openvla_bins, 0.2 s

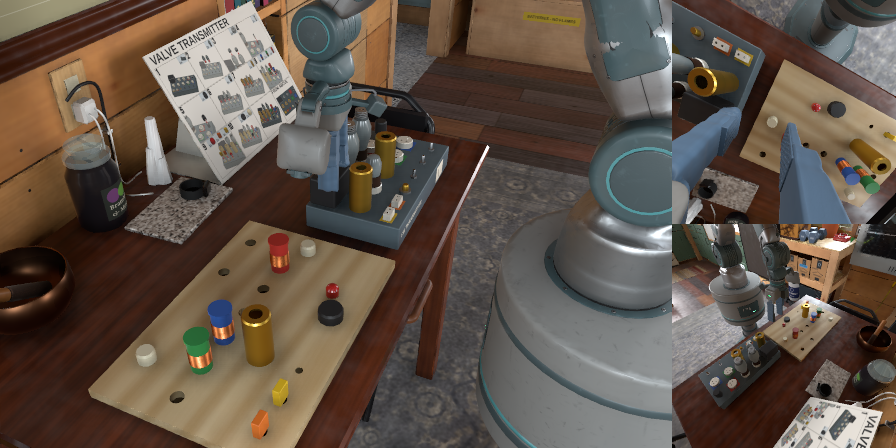R -11 -68 947, 1 80 60, -24 59 -77, 53. Camera 696, 0 -80 -59

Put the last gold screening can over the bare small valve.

107 156 101 128 166 156 142
